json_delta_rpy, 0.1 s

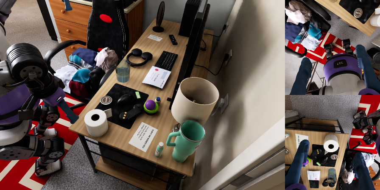R 317 -526 353, 7 11 -99, -58 82 5, 100. L 445 -6 493, 0 0 -100, 0 -100 0, 100. Camera 392 -928 803, 33 60 -73, 91 -42 6

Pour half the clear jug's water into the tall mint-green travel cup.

{"right": {"position": {"x": 9.0, "y": 13.7, "z": -19.3}, "rotation": {"roll": -0.1, "pitch": -1.6, "yaw": 7.9}}}
